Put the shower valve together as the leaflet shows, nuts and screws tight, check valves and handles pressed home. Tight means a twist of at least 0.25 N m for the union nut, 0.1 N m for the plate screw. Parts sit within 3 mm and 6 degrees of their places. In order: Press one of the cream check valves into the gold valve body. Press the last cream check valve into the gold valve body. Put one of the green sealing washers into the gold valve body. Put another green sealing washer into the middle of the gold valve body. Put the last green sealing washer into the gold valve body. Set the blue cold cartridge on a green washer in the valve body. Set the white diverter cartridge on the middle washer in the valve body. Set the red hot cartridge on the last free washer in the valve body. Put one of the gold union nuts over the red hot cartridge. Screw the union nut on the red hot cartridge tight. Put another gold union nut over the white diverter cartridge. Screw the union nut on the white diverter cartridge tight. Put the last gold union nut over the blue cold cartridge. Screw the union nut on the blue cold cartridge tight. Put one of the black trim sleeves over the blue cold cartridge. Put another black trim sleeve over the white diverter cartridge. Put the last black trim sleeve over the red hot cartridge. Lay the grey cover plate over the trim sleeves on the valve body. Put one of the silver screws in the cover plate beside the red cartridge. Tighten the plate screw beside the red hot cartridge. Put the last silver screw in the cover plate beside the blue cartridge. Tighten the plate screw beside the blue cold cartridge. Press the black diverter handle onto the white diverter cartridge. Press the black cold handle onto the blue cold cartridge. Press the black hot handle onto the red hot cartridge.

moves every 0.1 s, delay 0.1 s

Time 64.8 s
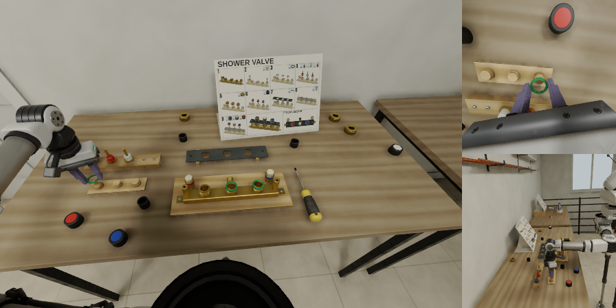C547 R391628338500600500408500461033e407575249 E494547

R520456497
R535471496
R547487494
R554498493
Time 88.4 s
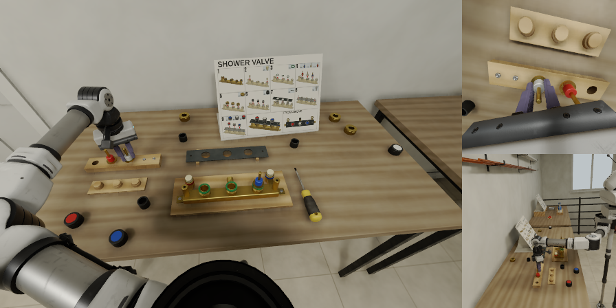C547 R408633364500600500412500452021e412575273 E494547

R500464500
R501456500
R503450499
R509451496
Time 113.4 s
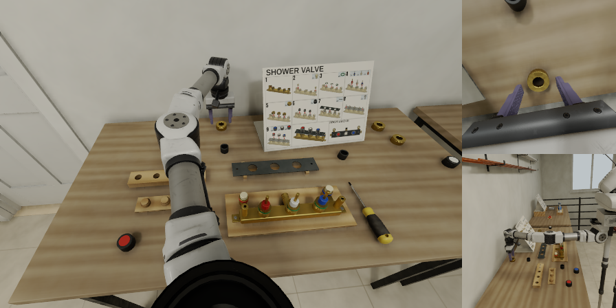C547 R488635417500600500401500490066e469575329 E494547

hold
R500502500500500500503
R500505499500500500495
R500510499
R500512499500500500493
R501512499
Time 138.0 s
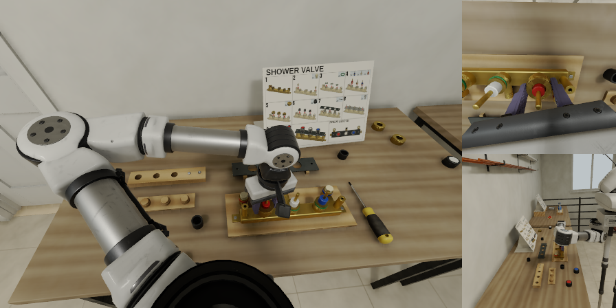C547 R525624316500600500404500474046e435555306 E494547

R500500500500542500500
R500500500500542500500
R500500500500542500500
R500500500500541500500
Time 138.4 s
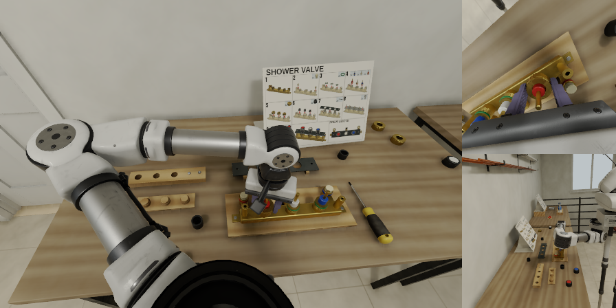C547 R525624316500600500405500532046e435559307 E494547

R500500500500541500500
R500500500500542500500
R500500500500533500500
R500500500500518500500
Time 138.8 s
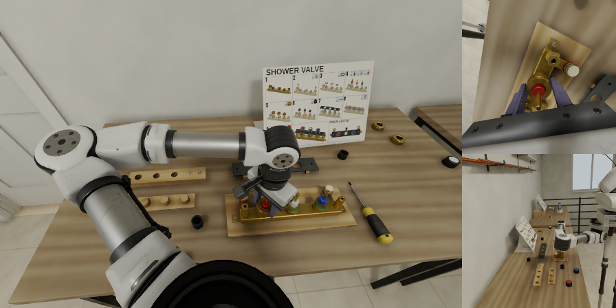C547 R525624316500600500438500578046e435563307 E494547

hold
hold
hold
R500500500500500500524
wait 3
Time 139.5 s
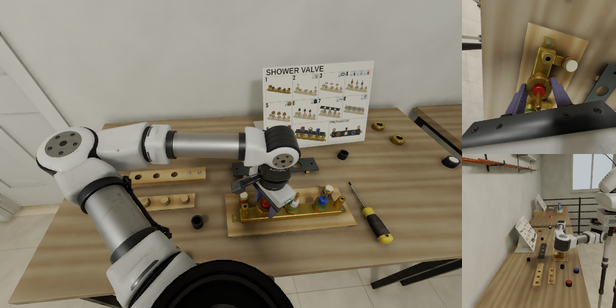C547 R525624316500600500445500584046e435564308 E494547

hold
hold
hold
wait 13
R500500500500493500500
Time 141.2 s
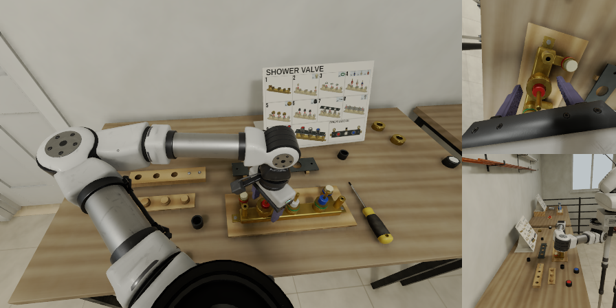C547 R525624316500600500445500583070e435564308 E494547

R500500500500481500500
R500500500500471500500
R500500500500467500500
R500500500500467500500
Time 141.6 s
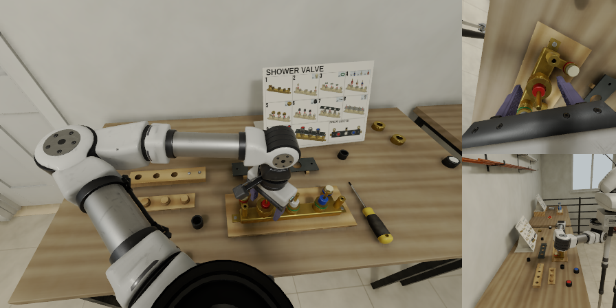C547 R525624316500600500428500569070e435563307 E494547

R500500500500467500500
R500500500500467500500
R500500500500466500500
R500500500500467500500
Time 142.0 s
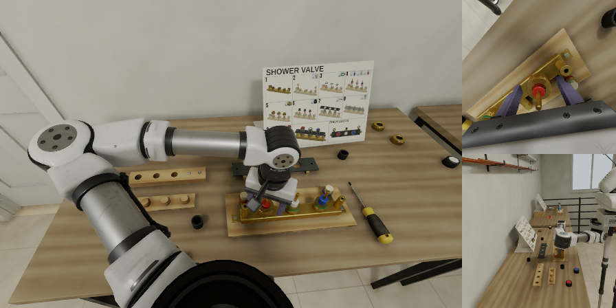C547 R525624316500600500404500529070e435559307 E494547

R500500500500467500500
R499500500500467500500
R499500500500467500500
R500500499500467500500
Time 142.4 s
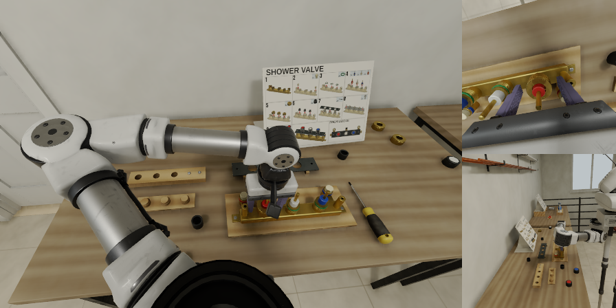C547 R525624316500600500401500483070e435556306 E494547

R500500499500467500500
R501500500500466500500
R501500500500466500500
R500500500500467500500
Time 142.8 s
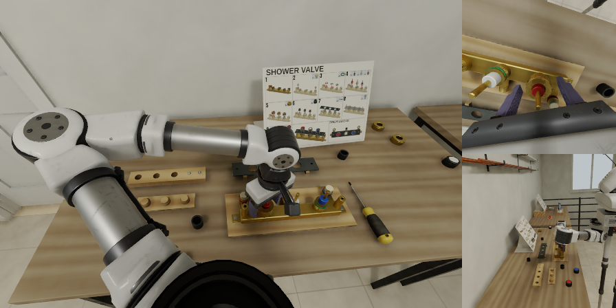C547 R525624316500600500420500441070e436552305 E494547

R499499500500467500500
R500500500500467499500
R500500500500467499500
R500500499500467500500
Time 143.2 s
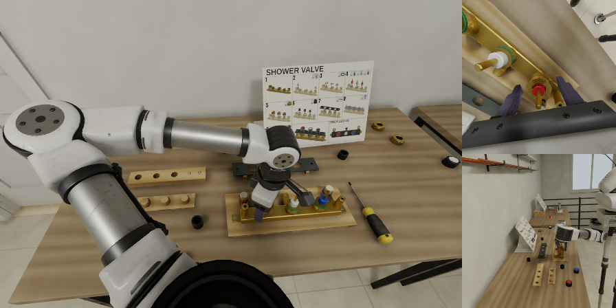C547 R525624316500600500455500411070e437549304 E494547

R500500500500467500500
R500500500500467500500
R500500500500467500500
R500500500500467500500
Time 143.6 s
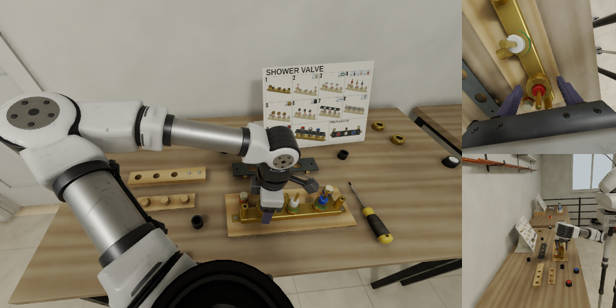C547 R525624316500600500494500400070e437545303 E494547

R500500501500467500500
R500500501500467500500
R500500500500474500500
R501500500500486500500
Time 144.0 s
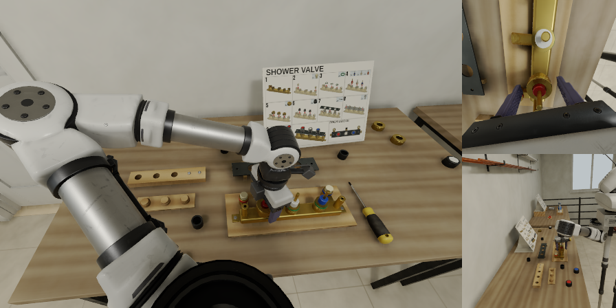C547 R525624316500600500544500410070e439540302 E494547

R500500500
R500500500
hold
hold
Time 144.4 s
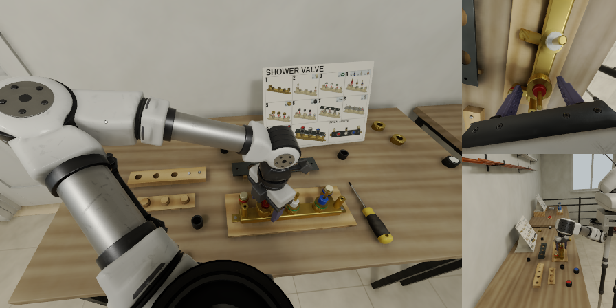C547 R525624316500600500555500417070e439539302 E494547

hold
hold
R500500500500500500496
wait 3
R500500500500500500496
hold
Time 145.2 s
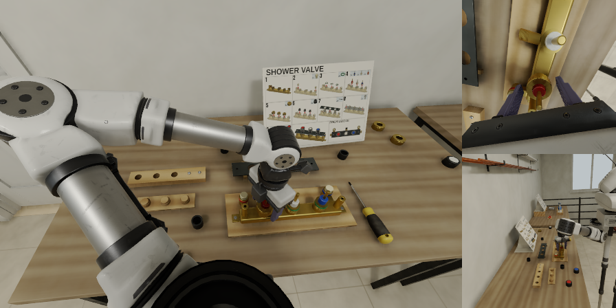C547 R525624316500600500555500416066e439539302 E494547

R500500500500500500496
hold
R500500500500500500496
hold
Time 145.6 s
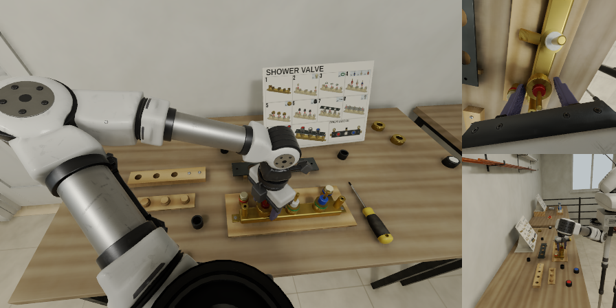C547 R525624316500600500555500416058e439539302 E494547

R500500500500500500496
hold
R500500500500500500496
hold
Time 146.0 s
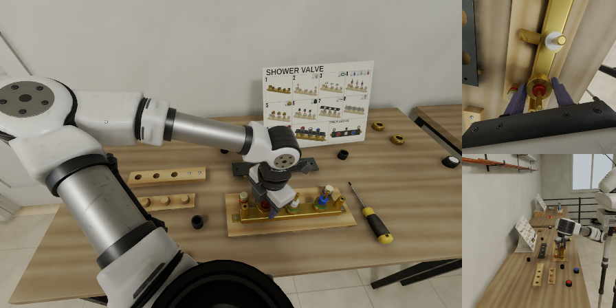C547 R525624316500600500555500416050e439539302 E494547

R500500500500500500496
hold
hold
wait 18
R500500499500509500500
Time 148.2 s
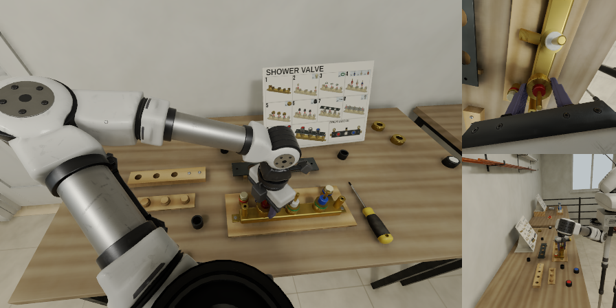C547 R525624316500600500555500416046e439539302 E494547

R500500499500525500500
R500500499500537500500
R500500500500542500500
R500500500500543500500
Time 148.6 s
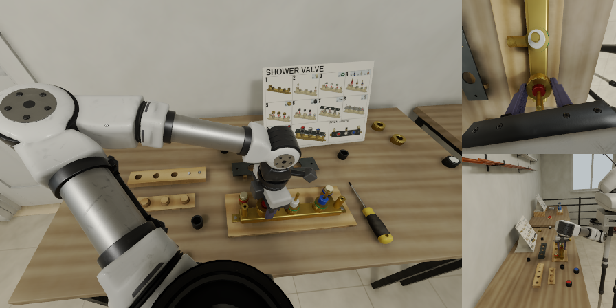C547 R525624316500600500522500403046e438542303 E494547

R500500500500543500500
R500500500500543500500
R500500500500543500500
R500500500500543500500
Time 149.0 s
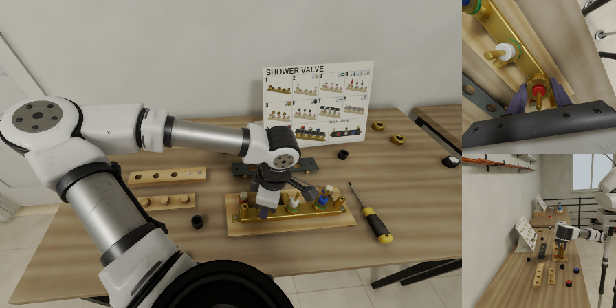C547 R525624316500600500463500407046e437547304 E494547

R500500500500543500500
R499500500500543500500
R499500500500543500500
R499500500500543500500
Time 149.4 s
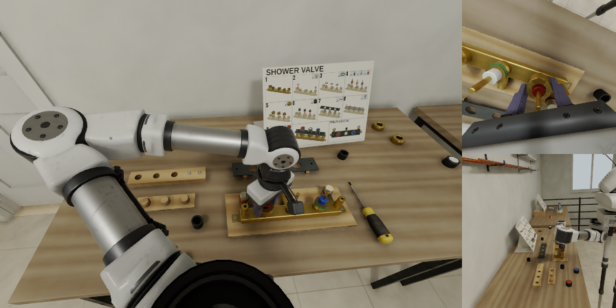C547 R525624316500600500417500444046e436552305 E494547

R500500500500543500500
R500500500500543500500
R500500500500543500500
R500500500500543500500
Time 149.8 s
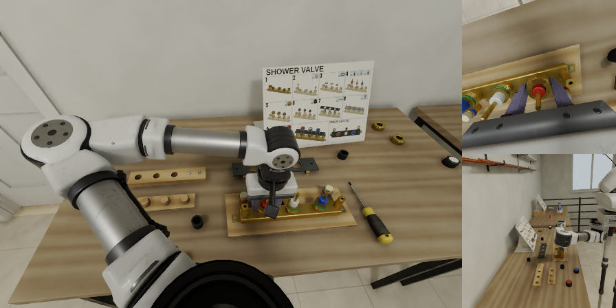C547 R525624316500600500400500501046e435557306 E494547

R500500500500543500500
R500500500500543500500
R500500500500543500500
R500500500500543500500
